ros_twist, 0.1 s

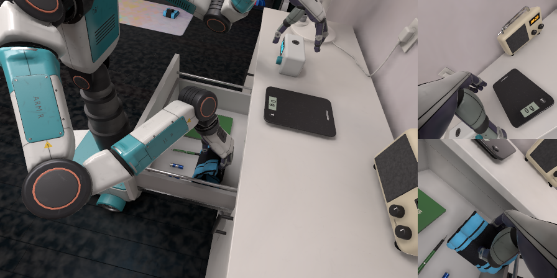R 465 -175 143, -23 0 -97, 97 0 -23, 33, tips 15 30 121, 21 78 123, 5 77 123, -13 90 121, -27 79 107. L 622 56 419, 0 0 -100, -100 0 0, 93, tips 15 10 122, 21 -103 119, 4 -105 123, -13 -106 119, -28 -101 98. Camera 471 -587 738, -4 61 -79, 97 20 11

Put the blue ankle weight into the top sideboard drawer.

right_twist: {linear: {x: -0.064, y: 0.002, z: -0.101}, angular: {x: 0.00, y: 0.00, z: 0.00}}
right_gripper: {position: 0.018}
right_thumb: {thumb_x: 0.000, thumb_y: 0.000, thumb_z: 0.000}
right_index: {index_x: 0.000, index_y: 0.000, index_z: 0.000}
right_middle: {middle_x: 0.000, middle_y: 0.000, middle_z: 0.000}
right_ring: {ring_x: 0.000, ring_y: 0.000, ring_z: 0.000}
right_little: {little_x: 0.000, little_y: 0.000, little_z: 0.000}
left_twist: {linear: {x: 0.000, y: 0.000, z: 0.000}, angular: {x: 0.00, y: 0.00, z: 0.00}}
left_gripper: {position: 0.093}
left_thumb: {thumb_x: 0.000, thumb_y: 0.000, thumb_z: 0.000}
left_index: {index_x: 0.000, index_y: 0.000, index_z: 0.000}
left_middle: {middle_x: 0.000, middle_y: 0.000, middle_z: 0.000}
left_ring: {ring_x: 0.000, ring_y: 0.000, ring_z: 0.000}
left_little: {little_x: 0.000, little_y: 0.000, little_z: 0.000}
